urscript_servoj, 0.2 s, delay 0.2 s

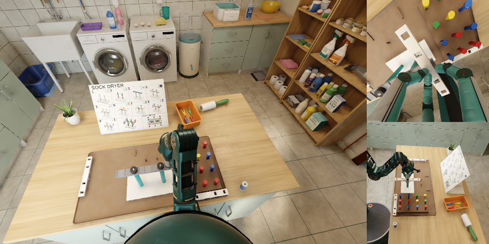R joints -5 14 129 26 -108 156, 431 75 1069, 0 0 -100, -72 -70 0, 11, tips 0 -6 153, 23 13 152, -7 4 153. Torso joints 801. Base. Head 5 49. Camera 108 6 1693, 66 5 -75, 8 -100 0
servoj([-0.0833, 0.2416, 2.2551, 0.4463, -1.8893, 2.7274])
rq_move(236)
set_thumb([0.000, -0.006, 0.153])
set_index([0.023, 0.013, 0.152])
set_middle([-0.007, 0.004, 0.153])
set_torso([0.801])
set_base([0.000, 0.000, 0.0000])
set_head([0.0796, 0.8535])

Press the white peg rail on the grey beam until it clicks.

servoj([-0.0833, 0.2369, 2.2452, 0.4442, -1.8761, 2.7208])
rq_move(255)
set_thumb([0.000, -0.004, 0.152])
set_index([0.017, 0.009, 0.153])
set_middle([-0.004, 0.002, 0.152])
set_base([0.000, 0.000, -0.0002])
